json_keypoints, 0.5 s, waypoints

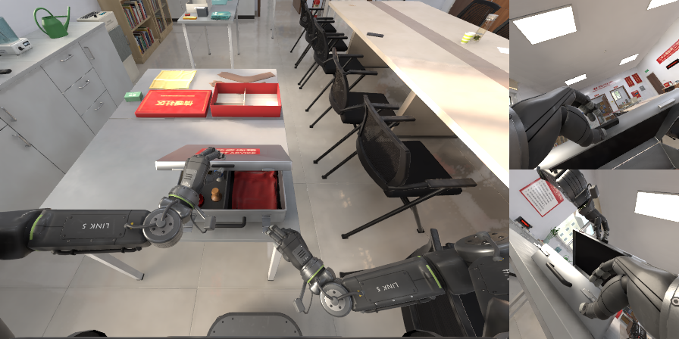R 348 -53 853, 61 50 -62, 48 39 79, 37, tips 13 15 104, 20 64 105, 5 64 105, -8 34 55, -18 33 50. L 475 89 1036, 73 -44 -52, -57 1 -82, 20, tips 13 -22 104, 20 -55 105, 5 -55 105, -8 -34 55, -18 -33 50. Base. Head 0 50. Camera 130 0 1423, 64 0 -77, 0 -100 0
{"right": {"points": [275.3, -112.4, 927.0, 334.6, -63.8, 830.4, 362.0, -41.7, 875.2], "thumb": [12.5, 14.6, 104.5], "index": [19.7, 64.1, 105.1], "middle": [5.2, 64.1, 105.2], "ring": [-8.2, 34.0, 55.3], "little": [-17.6, 33.0, 50.1]}, "left": {"points": [386.6, 141.5, 1098.1, 463.1, 88.7, 1019.6, 486.2, 88.4, 1052.6], "thumb": [12.5, -22.2, 104.5], "index": [20.0, -54.9, 105.4], "middle": [5.3, -55.2, 105.1], "ring": [-8.0, -34.0, 55.2], "little": [-18.1, -32.8, 50.1]}, "base": [0.0, 0.0, 0.000], "head": [0.000, 0.871]}

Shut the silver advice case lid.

{"right": {"points": [275.5, -112.3, 926.8, 334.9, -63.6, 830.4, 362.2, -41.7, 874.7], "thumb": [12.7, 14.7, 104.5], "middle": [5.2, 64.4, 105.1], "ring": [-8.2, 33.8, 55.4], "little": [-17.2, 33.0, 49.7]}, "left": {"points": [366.3, 141.5, 1070.5, 448.8, 88.6, 998.9, 467.7, 88.3, 1030.2], "thumb": [12.1, -26.2, 103.8], "middle": [5.3, -55.0, 104.8], "ring": [-8.8, -33.2, 54.7], "little": [-17.9, -32.8, 49.5]}}
